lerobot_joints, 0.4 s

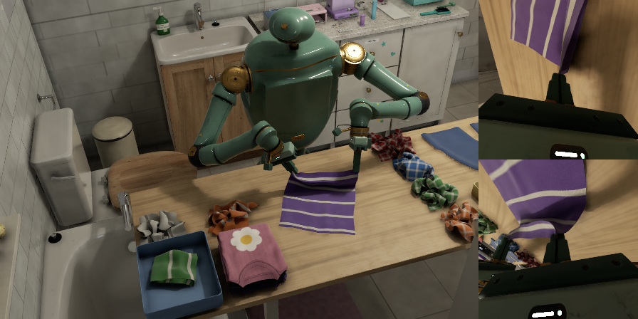R joints 47 39 -36 129 110 -114 128, 417 -113 84, 7 50 -86, -42 -77 -48, 2. L joints 71 40 -67 129 82 -106 5, 480 104 82, 44 -22 -87, -83 26 -49, 2. Torso joints 239. Base. Camera 1736 -584 1243, -77 16 -62, 26 96 -7
{"right_j1.pos": 47.2, "right_j2.pos": 39.4, "right_j3.pos": -35.7, "right_j4.pos": 129.2, "right_j5.pos": 110.2, "right_j6.pos": -113.7, "right_j7.pos": 128.3, "right_grip.pos": 2, "left_j1.pos": 71.4, "left_j2.pos": 40.4, "left_j3.pos": -67.5, "left_j4.pos": 129.4, "left_j5.pos": 82.3, "left_j6.pos": -106.4, "left_j7.pos": 4.7, "left_grip.pos": 2, "t1.pos": 239.3, "forward.pos": 0.0, "left.pos": 0.0, "turn_left.pos": 0.0}

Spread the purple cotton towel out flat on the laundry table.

{"right_j1.pos": 40.3, "right_j2.pos": 39.0, "right_j3.pos": -36.8, "right_j4.pos": 134.2, "right_j5.pos": 104.2, "right_j6.pos": -112.4, "right_j7.pos": 133.5, "right_grip.pos": 3, "left_j1.pos": 67.7, "left_j2.pos": 42.6, "left_j3.pos": -69.4, "left_j4.pos": 132.0, "left_j5.pos": 79.0, "left_j6.pos": -105.2, "left_j7.pos": 2.8, "left_grip.pos": 3, "t1.pos": 239.0, "forward.pos": 0.1, "left.pos": 0.0, "turn_left.pos": 0.0}
